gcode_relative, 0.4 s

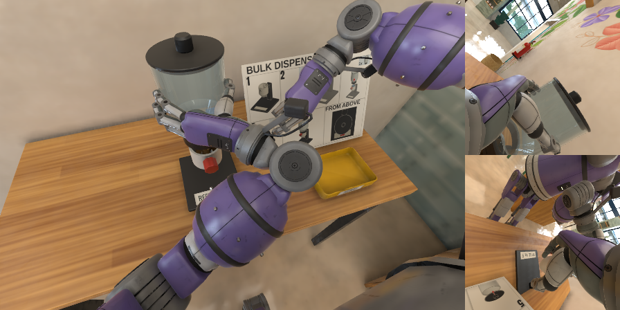R 402 -266 1019, 34 29 -89, -66 75 0, 33, tips 15 14 124, 15 80 125, 6 44 74, -10 40 66. L 433 -80 1139, 100 -8 0, -8 -100 0, 96, tips 16 15 121, 21 -112 121, 4 -113 121, -13 -113 118. Base. Head -22 55. Camera 119 -27 1375, 54 -21 -82, -37 -93 0

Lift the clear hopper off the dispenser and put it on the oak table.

T1 G91 G1 X0.0 Y0.0 Z0.0 A0.0 B0.0 C0.0 S33.4
T2 G91 G1 X44.0 Y59.1 Z5.9 A-0.4 B-0.9 C-17.9 S96.0
